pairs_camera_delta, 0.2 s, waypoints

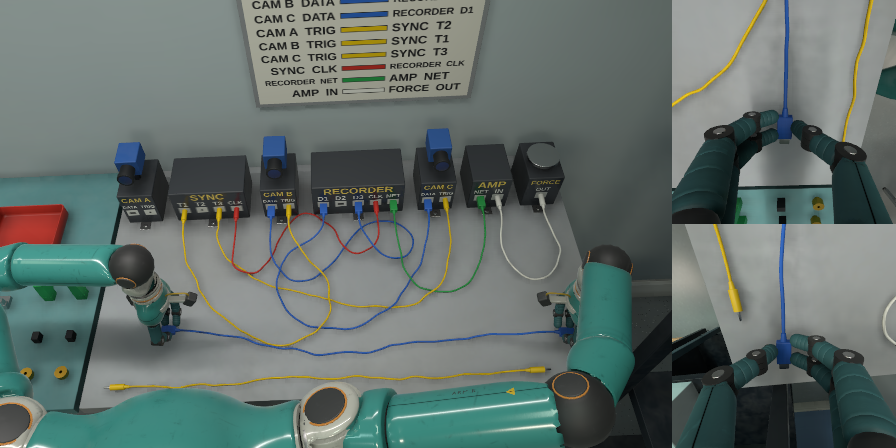R 446 205 1157, 3 58 81, 3 -81 58, 12, tips 0 -15 145, 12 15 146, -12 14 146. L -332 205 1184, 3 58 82, -6 82 -58, 12, tips 0 16 145, 12 -14 146, -12 -13 146. Base. Camera 1913, -3 -58 -81

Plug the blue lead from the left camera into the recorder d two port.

R: position x=-2 y=-4 z=-3 rotation rx=+0.0 ry=-0.2 rz=-0.2 grip=-12 thumb thumb_x=+0 thumb_y=+10 thumb_z=-4 index index_x=+0 index_y=-7 index_z=-3 middle middle_x=+0 middle_y=-7 middle_z=-3 | L: position x=-1 y=-4 z=-2 rotation rx=+0.0 ry=+0.3 rz=+0.4 grip=-12 thumb thumb_x=+0 thumb_y=-9 thumb_z=-3 index index_x=+0 index_y=+7 index_z=-2 middle middle_x=+0 middle_y=+7 middle_z=-3 | base forward=+0 left=+0 turn_left=+0.0
